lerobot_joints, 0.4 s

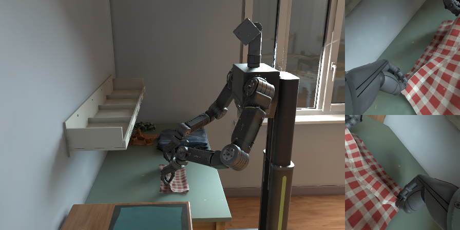R joints 17 32 -47 92 14 -49 34, 487 -149 47, 0 -1 -100, 97 26 0, 0, tips 13 28 104, 17 39 104, 3 37 105, -10 38 102, -23 40 92. L joints 25 31 -60 92 12 -51 46, 486 104 49, 0 0 -100, -96 27 0, 0, tips 13 -38 102, 17 -46 104, 3 -45 105, -10 -43 102, -23 -44 92. Torso joints 843. Base. Camera 453 1501 867, 0 -95 -31, -100 0 -2
{"right_j1.pos": 16.8, "right_j2.pos": 32.4, "right_j3.pos": -47.1, "right_j4.pos": 92.5, "right_j5.pos": 14.4, "right_j6.pos": -49.5, "right_j7.pos": 34.0, "right_grip.pos": 0, "right_thumb_x.pos": 12.7, "right_thumb_y.pos": 27.6, "right_thumb_z.pos": 103.8, "right_index_x.pos": 17.2, "right_index_y.pos": 39.5, "right_index_z.pos": 104.4, "right_middle_x.pos": 3.5, "right_middle_y.pos": 37.4, "right_middle_z.pos": 104.9, "right_ring_x.pos": -10.3, "right_ring_y.pos": 37.8, "right_ring_z.pos": 102.1, "right_little_x.pos": -23.2, "right_little_y.pos": 39.6, "right_little_z.pos": 91.9, "left_j1.pos": 25.2, "left_j2.pos": 31.4, "left_j3.pos": -60.3, "left_j4.pos": 91.8, "left_j5.pos": 11.8, "left_j6.pos": -51.0, "left_j7.pos": 46.1, "left_grip.pos": 0, "left_thumb_x.pos": 13.0, "left_thumb_y.pos": -38.5, "left_thumb_z.pos": 101.5, "left_index_x.pos": 17.5, "left_index_y.pos": -45.7, "left_index_z.pos": 104.2, "left_middle_x.pos": 2.9, "left_middle_y.pos": -45.4, "left_middle_z.pos": 104.5, "left_ring_x.pos": -10.2, "left_ring_y.pos": -42.6, "left_ring_z.pos": 102.2, "left_little_x.pos": -23.1, "left_little_y.pos": -43.9, "left_little_z.pos": 91.6, "t1.pos": 843.1, "forward.pos": 0.0, "left.pos": 0.0, "turn_left.pos": 0.0}

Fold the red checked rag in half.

{"right_j1.pos": 17.5, "right_j2.pos": 29.9, "right_j3.pos": -47.5, "right_j4.pos": 86.3, "right_j5.pos": 13.7, "right_j6.pos": -45.7, "right_j7.pos": 33.3, "right_grip.pos": 1, "right_thumb_x.pos": 13.6, "right_thumb_y.pos": 39.4, "right_thumb_z.pos": 99.7, "right_index_x.pos": 16.6, "right_index_y.pos": 32.6, "right_index_z.pos": 101.3, "right_middle_x.pos": 3.9, "right_middle_y.pos": 34.0, "right_middle_z.pos": 103.1, "right_ring_x.pos": -10.3, "right_ring_y.pos": 38.4, "right_ring_z.pos": 102.1, "right_little_x.pos": -22.7, "right_little_y.pos": 40.2, "right_little_z.pos": 91.8, "left_j1.pos": 25.3, "left_j2.pos": 29.0, "left_j3.pos": -60.7, "left_j4.pos": 85.7, "left_j5.pos": 10.8, "left_j6.pos": -47.3, "left_j7.pos": 45.9, "left_grip.pos": 1, "left_thumb_x.pos": 14.2, "left_thumb_y.pos": -43.0, "left_thumb_z.pos": 99.7, "left_index_x.pos": 17.1, "left_index_y.pos": -41.1, "left_index_z.pos": 102.4, "left_middle_x.pos": 3.1, "left_middle_y.pos": -44.3, "left_middle_z.pos": 104.1, "left_ring_x.pos": -10.2, "left_ring_y.pos": -42.6, "left_ring_z.pos": 102.2, "left_little_x.pos": -23.1, "left_little_y.pos": -43.9, "left_little_z.pos": 91.6, "t1.pos": 843.2, "forward.pos": 0.0, "left.pos": 0.0, "turn_left.pos": 0.0}
